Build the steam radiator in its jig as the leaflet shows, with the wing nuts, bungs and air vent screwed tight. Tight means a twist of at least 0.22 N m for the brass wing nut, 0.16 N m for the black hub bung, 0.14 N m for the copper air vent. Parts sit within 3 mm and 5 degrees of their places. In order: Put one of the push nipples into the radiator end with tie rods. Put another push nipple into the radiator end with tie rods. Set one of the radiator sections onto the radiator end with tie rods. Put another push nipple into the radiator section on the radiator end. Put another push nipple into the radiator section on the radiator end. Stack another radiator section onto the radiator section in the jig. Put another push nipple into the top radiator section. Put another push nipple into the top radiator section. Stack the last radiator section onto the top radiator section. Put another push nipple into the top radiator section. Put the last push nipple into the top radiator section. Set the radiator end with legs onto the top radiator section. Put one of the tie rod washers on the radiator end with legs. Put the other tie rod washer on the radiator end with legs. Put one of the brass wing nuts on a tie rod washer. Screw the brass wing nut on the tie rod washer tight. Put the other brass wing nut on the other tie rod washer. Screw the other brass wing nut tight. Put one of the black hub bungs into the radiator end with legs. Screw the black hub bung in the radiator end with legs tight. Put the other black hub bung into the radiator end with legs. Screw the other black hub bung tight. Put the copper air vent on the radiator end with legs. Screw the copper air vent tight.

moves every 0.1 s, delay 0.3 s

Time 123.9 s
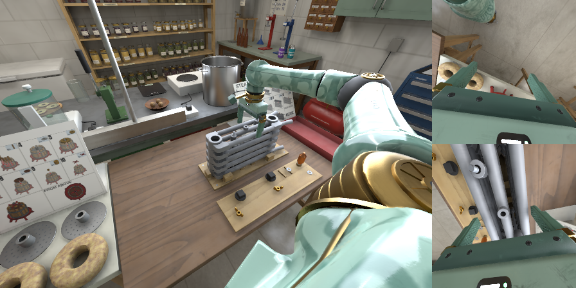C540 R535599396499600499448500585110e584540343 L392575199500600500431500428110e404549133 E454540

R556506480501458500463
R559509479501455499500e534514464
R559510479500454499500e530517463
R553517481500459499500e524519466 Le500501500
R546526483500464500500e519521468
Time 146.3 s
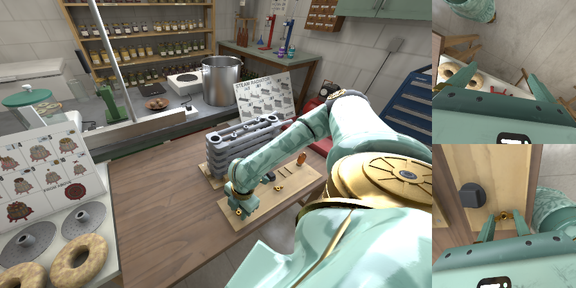C540 R521645328500600500565499424038e579550345 L392575199500600500431500428110e404549134 E454540

R500481507
R499469516
R498460524
R497454529
R497451532
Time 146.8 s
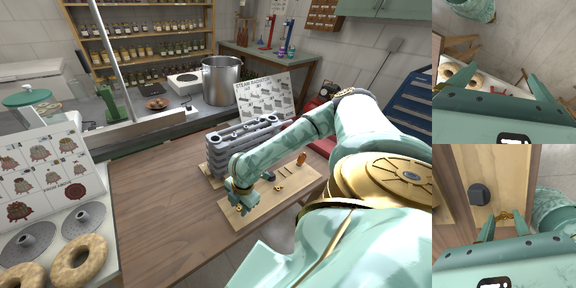C540 R521639331500600499565499424038e581548344 L392575199500600500431500428110e404549134 E454540

R497449534
R498449534501499500500
R497449535
R497451537500498500500
R496457540500493499500
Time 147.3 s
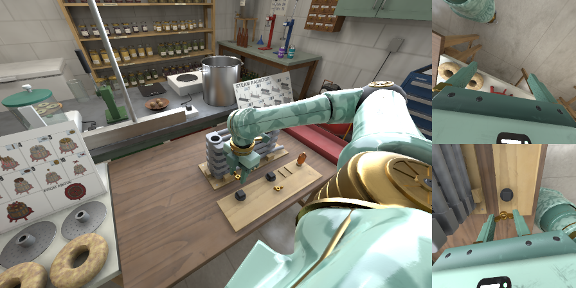C540 R519613347500600500565500424038e589543339 L392575199500600500431500428110e404549134 E454540

R496464543500489499500
R496474541500487500500
R497483536501486500500
R498490528501488500500e489492507
R498495519501491500500
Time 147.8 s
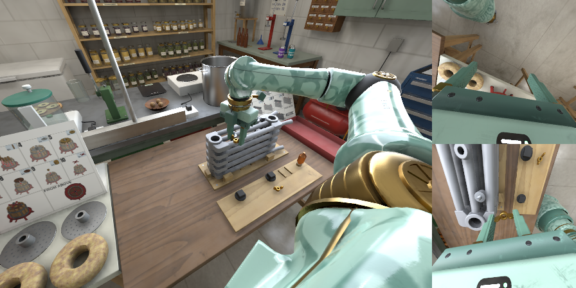C540 R517590368500600499573499432038e586539342 L392575199500600500431500428110e404549134 E454540

R499497510501495500500
hold
hold
R500500500
R501501501
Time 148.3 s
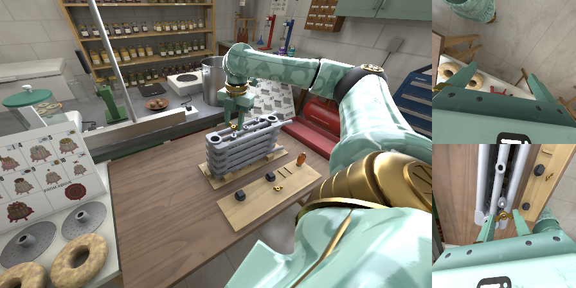C540 R516587379501600500584499445038e580537345 L392576199500600500431500428110e404549134 E454540

R502506504
R504511506
R503513504
R502513502
R500512500
R500511500501504501500
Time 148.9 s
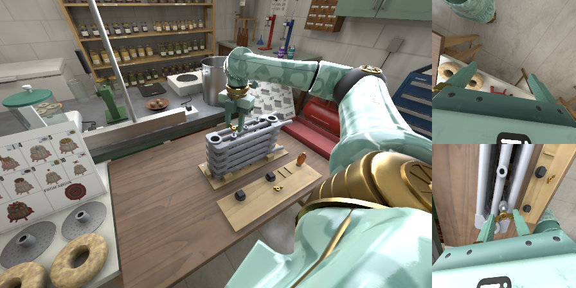C540 R517590381501600500584499445038e580537345 L392576199500600500431500428110e404549134 E454540

R500506500500523501500
R500502500500544500500
R500502500500554500500
R500502500499556500500
R500502500499556500500
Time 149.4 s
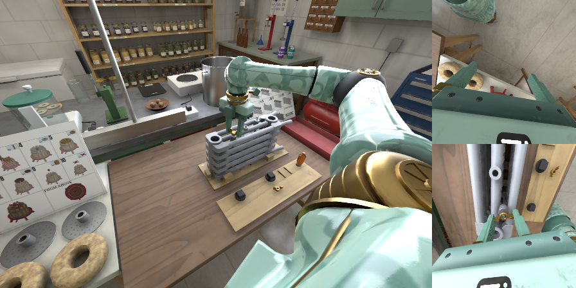C540 R517595381500600500569500427038e580539345 L392576199500600500431500428110e404549134 E454540

R500502499499556500500e500496501
R500502499499556500500
R500502499499557500500
R500502499499557500500
R500502499499552500500
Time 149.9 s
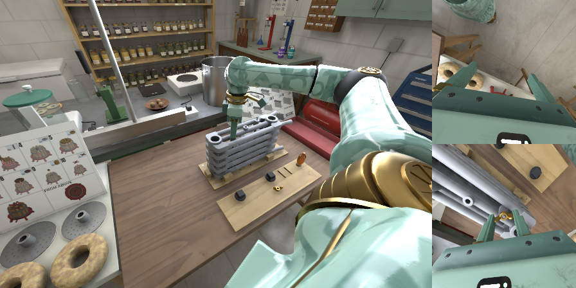C540 R517595381500600501473501404038e580538345 L392576199500600500431500428110e404549134 E454540

R500502499499533500500
R499502499499512500500
hold
hold
R500500500500500500500
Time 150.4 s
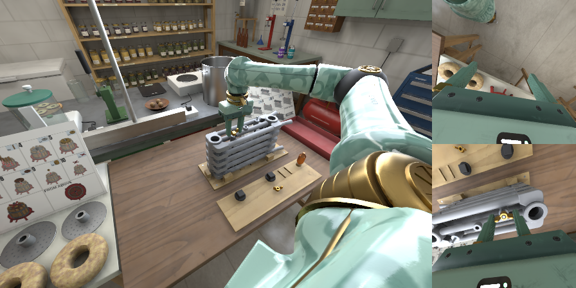C540 R517595382500600501411501454038e580537345 L392576199500600500431500428110e404549134 E454540

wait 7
R500500500500500500515
R500500500500500500512
hold
R498497503499498500500
R495493509499494500500
R498494515500492500500
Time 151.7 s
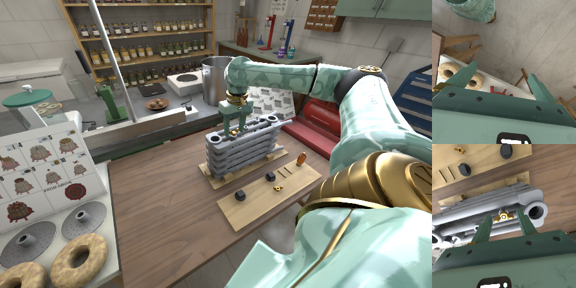C540 R517595381500600501411501455051e580537345 L392576199500600500431500428110e404549134 E454540

R505497519500491501500
R514500519500491501500
R521500516501492500500
R522499507501492500500
R518500495500491500500
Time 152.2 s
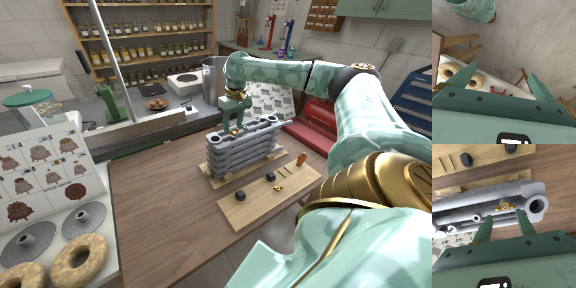C540 R517593387500600500416500445050e577536346 L392576199500600500431500428110e404549134 E454540

R514500488500491500500
R512500486500492500500
R507500485500491499500
R498499484500491499500
R489499485500491500500
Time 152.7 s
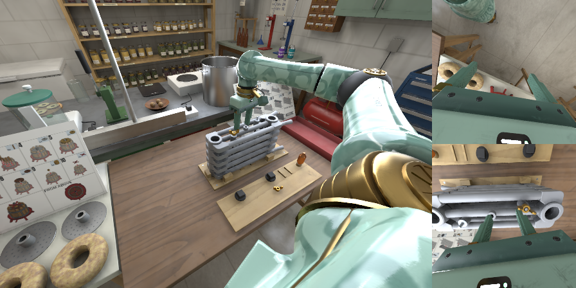C540 R527593389499600500426499433050e583538343 L392576199500600500431500428110e404549134 E454540

R485500488500491500500
R482500494499491500500
R480500503499492500500
R480500510500492500500
R480499513500491501500
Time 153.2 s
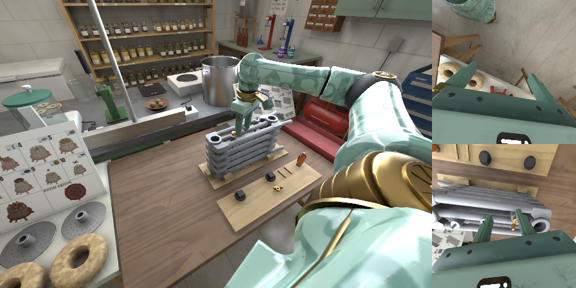C540 R525593382500600501438501421049e585539342 L392576199500600500431500428110e404549134 E454540

R486499515500491501500
R494500518500492500500
R503500519501492500500
R508500517501492500500
R513500510501491500500
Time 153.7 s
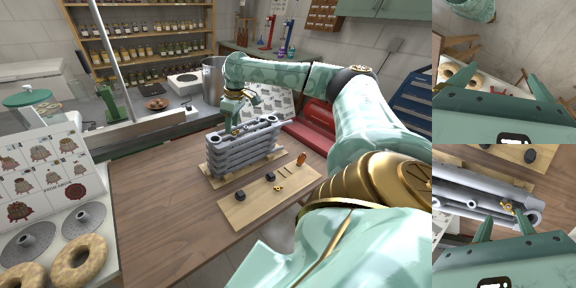C540 R515593387500600499452499412050e576537347 L392576199500600500431500428110e404549134 E454540

R516500502500491500500
R514500498500494500500
hold
hold
hold
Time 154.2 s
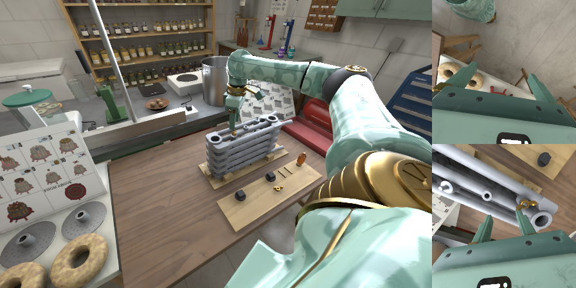C540 R520594393500600499467500406050e575538347 L392576199500600500431500428110e404549134 E454540

R508499497500496500500
R514499493500492500500
R512500487500491500500
R503500483500491500500
R495500482500491500500
